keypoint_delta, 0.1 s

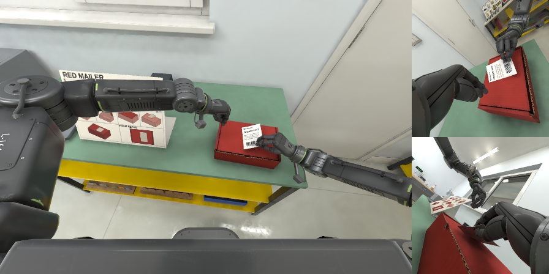R 202 492 317, -71 56 43, -47 -83 29, 0, tips 11 36 103, 18 42 105, 5 46 104, -9 36 47, -18 35 43. L 60 427 369, 16 98 7, -90 17 -41, 0, tips 12 -47 100, 18 -40 105, 4 -41 105, -10 -42 102, -23 -44 92. Base. Head 0 54. Camera 1362, 0 81 58, 100 0 0

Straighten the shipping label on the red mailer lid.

R496500495506501509507502510t501511496i499491496m499494497r500500500l500500500 L500500500t505477484i497518490m500510495r500499500 B500500500 E500500
